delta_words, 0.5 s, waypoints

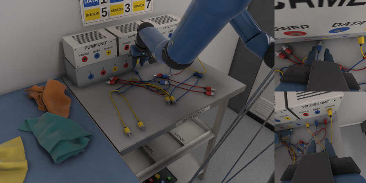R 275 414 1060, -30 85 43, 82 0 57, 32. L 12 567 1011, -14 91 39, 94 0 34, 30. Base. Camera 629, 1 59 81, 100 -2 0

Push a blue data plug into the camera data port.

R right 1 tipaway 0 L left 4 down 42 away 7 cw 2 B500500500
